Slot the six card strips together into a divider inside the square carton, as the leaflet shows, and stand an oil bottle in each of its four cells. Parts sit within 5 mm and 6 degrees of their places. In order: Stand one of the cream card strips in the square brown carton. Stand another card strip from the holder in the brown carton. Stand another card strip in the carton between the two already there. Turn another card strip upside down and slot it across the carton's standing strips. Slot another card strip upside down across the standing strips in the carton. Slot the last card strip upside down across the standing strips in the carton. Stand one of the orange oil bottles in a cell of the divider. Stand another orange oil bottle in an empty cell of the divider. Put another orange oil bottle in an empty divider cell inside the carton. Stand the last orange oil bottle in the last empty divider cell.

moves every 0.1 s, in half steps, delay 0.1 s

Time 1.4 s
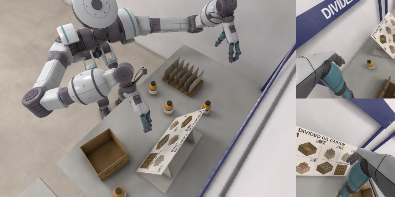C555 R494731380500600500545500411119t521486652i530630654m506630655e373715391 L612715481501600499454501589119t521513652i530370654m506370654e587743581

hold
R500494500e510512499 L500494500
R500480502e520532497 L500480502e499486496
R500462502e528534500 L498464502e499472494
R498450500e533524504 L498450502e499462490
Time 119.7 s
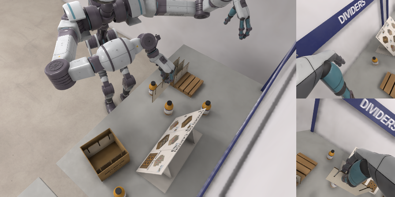C555 R526735443505600497577494436000t522547653i534566654m509567654e396695417 L624693503500600499454501589119t521514652i530370654m506370654e598724598

R428500415500502502500e405512499
R428502415e406510503
R426500417e408514507
R426502417e413516510
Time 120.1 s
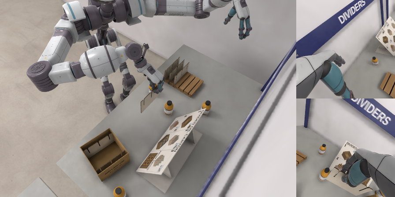C555 R510735425504600496577494436000t522547653i534566654m509567654e375697416 L624692503500600499454501589119t521514652i530370654m506370654e598724598

R428498415e415508514
R428500417e417512515
R426500417500502500500e422512519 Le500500500
R426500417e428508520
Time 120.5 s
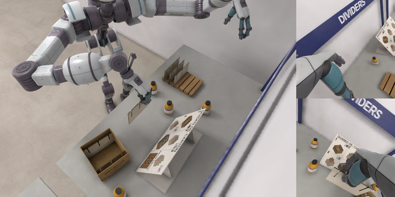C555 R494735408504600497577494436000t522547653i534566654m509567654e357700419 L624692503500600499454501589119t521514652i530370654m506370654e598725598

R428496415e432504521
R426504417e440510520
R428500415e446512520
R428502417e452512519
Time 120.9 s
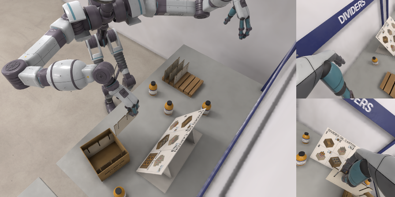C555 R478735390505600497576494435000t522547653i534566654m509567654e342702424 L624692503501600499454501589119t521514652i530370654m506370654e598724598

R428500417e454508520 Le500498500
R426500415e462506517
R428500417e466502517
R433512426
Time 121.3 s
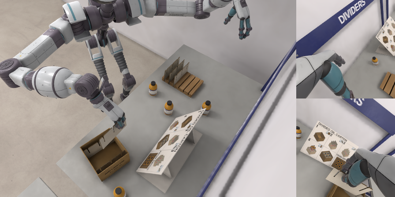C555 R460735370505600497576494435000t522547653i534566654m509567654e331705429 L624693503501600499454501589119t521514652i530370654m506370654e598725598

R445514435
R467534462500502500500
R490536487
R500526500
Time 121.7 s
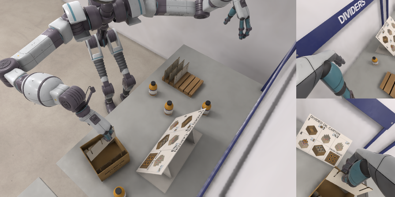C555 R450739359505600497576494435000t522547653i534566654m509567654e328707430 L624693503501600499454501589119t521514652i530370654m506370654e598725598

hold
hold
hold
hold
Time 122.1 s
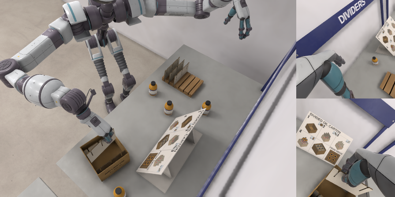C555 R450742359505600497576494435000t522547653i534566654m509567654e328708430 L624693503500600499454501589119t521514652i530370654m506370654e598725598

R498510502
R494522503502500498500
R496532501502502498500
R500536500500508498500
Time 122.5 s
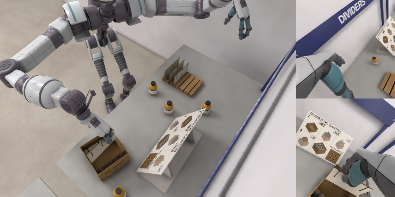C555 R449745359506600497575494435000t522547653i534566654m509567654e327709431 L624693503500600499454501589119t521514652i530370654m506370654e598725598

R504542499500514500500e500506500
R504546497500518500500e500506500
R506548497500518500500e506510497
R505548495498518500500e506514497
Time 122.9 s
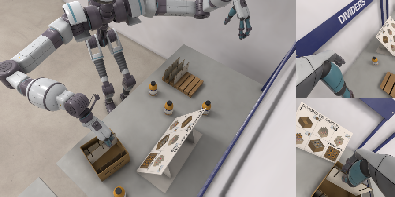C555 R450754359506600497568494427000t522547653i534566654m509567654e327711431 L624693503501600499454501589119t521514652i530370654m506370654e598725598

R504552497498516500500e506516497
R502552500500512500500e506516497
R500548500
R500540500
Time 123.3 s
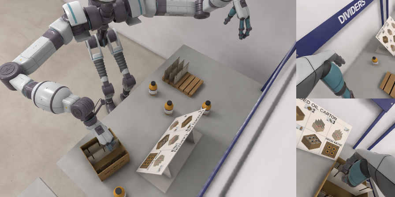C555 R451765358505600496560494420000t522547653i534566654m509567654e328714430 L624693503501600499454501589119t521514652i530370654m506370654e598725598

R500524500
hold
hold
hold
hold
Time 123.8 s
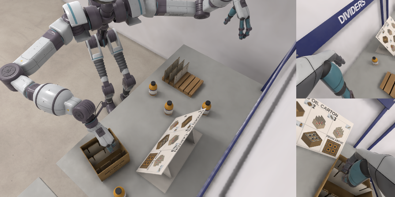C555 R451770358505600496560494420000t522547653i534566654m509567654e328716431 L624693503501600499454501589119t521514652i530370654m506370654e598725598

R498508498
R498518498500502500500
R500522498
R502518500
R500514500
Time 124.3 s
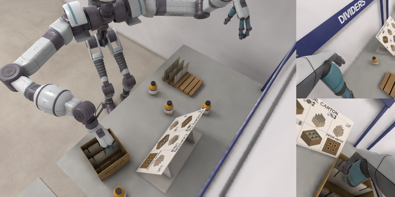C555 R450773358505600496559494420000t522547653i534566654m509567654e328717431 L624693503501600499454501589119t521514652i530370654m506370654e598725598

R500510500
R500506500
hold
hold
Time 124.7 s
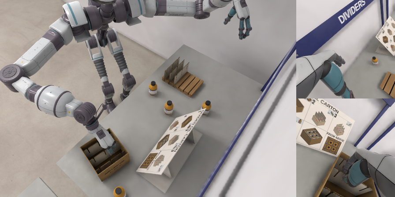C555 R451775358505600496559494420000t522547653i534566654m509567654e328718431 L624693503501600499454501589119t521514652i530370654m506370654e598725598

Rt502510497i499495498m499495498
Rt500503499i500498499m500498499
Rt500499500i500501500m500501500
hold
Rt500499500i500501500m500501500
Ri500501500m500501500
Rt500497500i500503500m500503500
Rt500496500i500504500m500504500
Ri500504500m500504500
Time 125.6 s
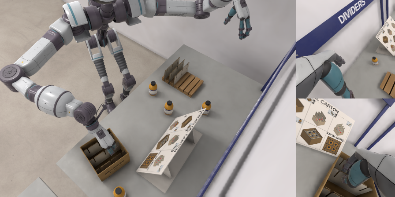C555 R451775358505600496559494420006t522544653i535569654m509570654e328718431 L624693503501600499454501589119t521514652i530370654m506370654e598725598

Rt500499500i499504500m500503500
Rm500502500
hold
Ri500501500m500501500
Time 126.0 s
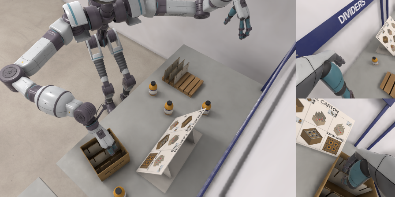C555 R451775358505600496559494420012t522542653i534574654m509574654e328718431 L624693503501600499454501589119t521514652i530370654m506370654e598725598

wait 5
R500490500
R500482500
R500478500
R500478500
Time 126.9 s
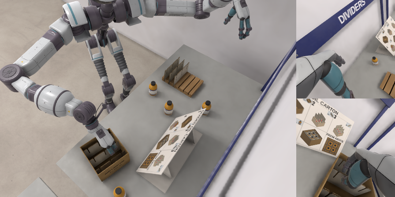C555 R451772358505600496559494420012t522542653i534574654m509574654e328718431 L624693503501600499454501589119t521514652i530370654m506370654e598725598

R500476500e498486500
R500476500e498484500
R500484500
hold
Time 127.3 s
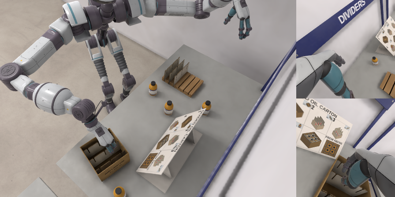C555 R451768358505600496559494420012t522542653i534574654m509574654e328715431 L624693503501600499454501589119t521514652i530370654m506370654e598725598

hold
R500478498
R503452504
R517436522500498500500
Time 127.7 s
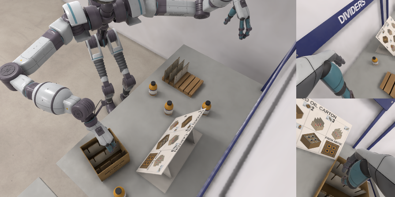C555 R451764357505600496559494420012t522542653i534574654m509574654e328715430 L624693503501600499454501589119t521514652i530370654m506370654e598725598

R534438544500496500500
R551458566498496502500e519482489
R564484582500496502500e526488486
R571500589500496500500e534498483
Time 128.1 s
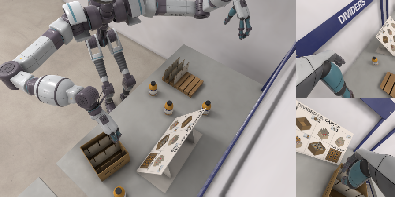C555 R459754368505600495561493421012t522542653i534574654m509574654e330711429 L624692503501600499454501589119t521514652i530370654m506370654e598725598

R571500589500496500500e542498480
R569502591502496500500e546498480
R569498589502496500500e552496479
R569500589500494500500e556496478
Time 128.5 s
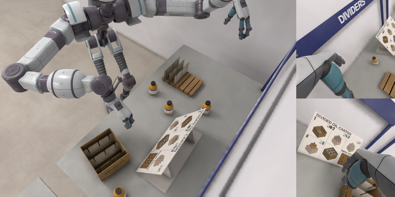C555 R474754388505600496563494423012t522542653i534574654m509574654e338711425 L624692503500600499454501589119t521514652i530370654m506370654e598725598

R571500589e561498477
R571500589500496500500e570498478
R571500589502496502500e574498478
R569502591502496502500e578498479
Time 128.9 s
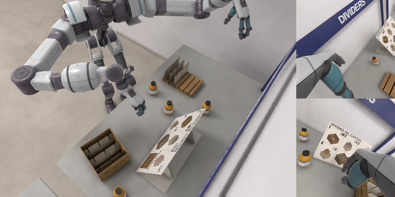C555 R489754407505600496566493425012t522542653i534574654m509574654e351710420 L624692503501600499454501589119t521514652i530370654m506370654e598724598

R569500591500494500500e587498484
R571498589e589496486
R569500589500496500500e595496489
R569500589500496500500e594496491
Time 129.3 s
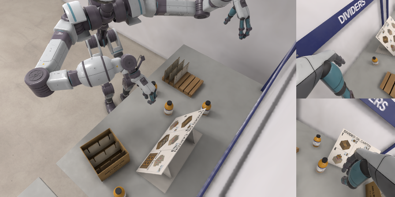C555 R505754426505600496568494427012t522542653i534574654m509574654e369709416 L624692503501600500454501589119t521514652i530370654m506370654e598724598

R571498589502496500500e600496496
R571498589502496500500e601494500
R569500589500494500500
R569498589
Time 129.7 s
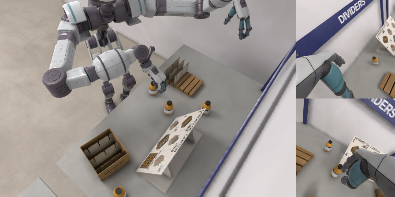C555 R520754445505600497570494429012t522542653i534574654m509574654e391708415 L624693503501600500454501589119t521514652i530370654m506370654e598725598

R569500591500496500500e609496517
R571500591500496500500e608490522
R569500589500496500500e607492528
R569500589500496500500e605500532
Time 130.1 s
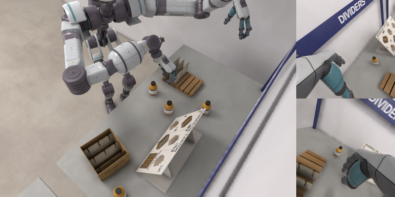C555 R535754464504600496572494431012t522542653i534574654m509574654e414707419 L624693503501600500454501589119t521514652i530370654m506370654e598724598

R569498589500494500500e604500538
R569500589e601498543
R569498589500496500500e597496547
R569500591500496500500e596494553
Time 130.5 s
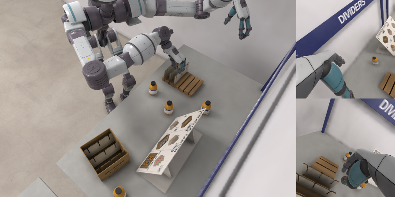C555 R550754483504600497574495433012t522542653i534574654m509574654e437707427 L624692503501600500454501589119t521514652i530370654m506370654e598725598

R569502589500494498500e590498556
R561514578e573506548
R547530562500496500500e561516544
R525540535e534522526
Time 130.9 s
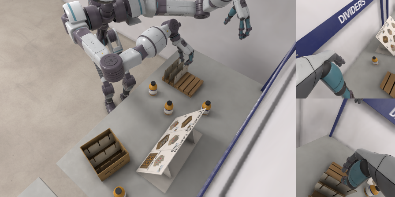C555 R564756501504600496577495436012t522542653i534574654m509574654e456706438 L624693503501600500454501589119t521514652i530370654m506370654e598725598

R508540511e509524507
R500526498e498516498
R498510498e498506498
Re498500498
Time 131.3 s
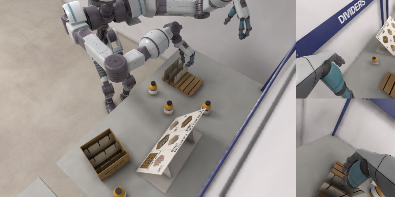C555 R566763504503600496577495437012t522542653i534574654m509574654e461710442 L624693503501600499454501589119t521514652i530370654m506370654e598725598

hold
hold
hold
hold
R502516498
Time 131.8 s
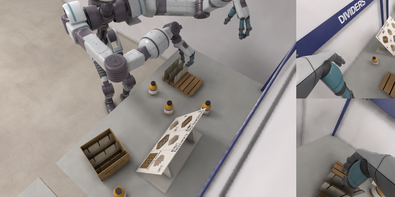C555 R566763504504600496577495437012t522542653i534574654m509574654e461710441 L624693503500600499454501589119t521514652i530370654m506370654e598724598

R504530497
R504536497
R502534500
R500530500
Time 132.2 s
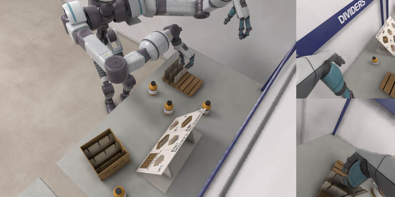C555 R567768503503600496577495437012t522542653i534574654m509574654e461713441 L624693503501600499454501589119t521514652i530370654m506370654e598724598

R498526500e498510498
R498516500
R500506500
hold
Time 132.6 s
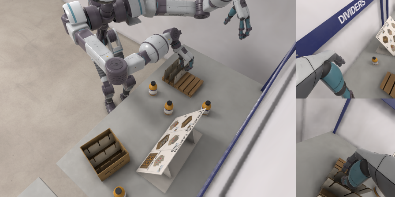C555 R566773503504600496577495437012t522542653i534574654m509574654e461716442 L624693503501600499454501589119t521514652i530370654m506370654e598725598

hold
Rt500502500i500499500m500499500
Rt500505500i500496500m500495500
hold
Rt500505500i500495500m500495500
Rt500504500i500495500m500495500
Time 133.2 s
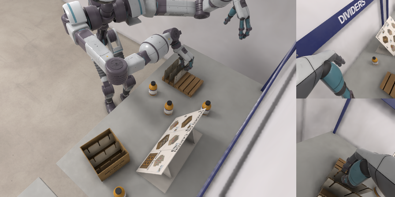C555 R566773503504600496577495437004t522546653i534571655m509570654e461716442 L624693503501600499454501589119t521514652i530370654m506370654e598725598

Rt500504500i500495500m500495500
Rt500501500i500499500m500499500
Rt500508497i499498499m499498498
Rt501514495i498496498m499495497
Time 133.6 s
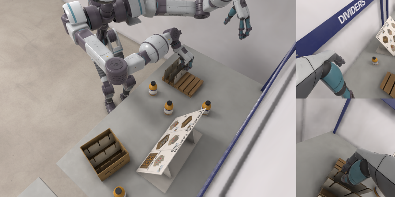C555 R566773503504600496577495437001t522546654i534568655m509568655e461716442 L624692503501600499454501589119t521514652i530370654m506370654e598725598

Rt502517494i498493497m499493496
hold
Ri499492497m499492496
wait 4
Rt503516494
hold
hold
Rt503515495i498492497
hold
hold
hold
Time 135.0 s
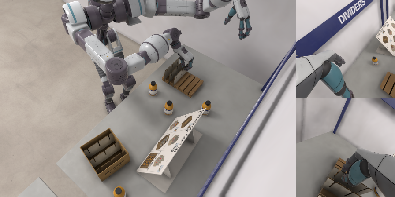C555 R566773503504600496577495437000t522548653i534568654m509568654e461716442 L624693503501600499454501589119t521514652i530370654m506370654e598725598

hold
Li501500500
Li502500500m502500500
Li503500500m503500500
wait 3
Li501500500
hold
R500490500 Lt500497501i501506501m500503500
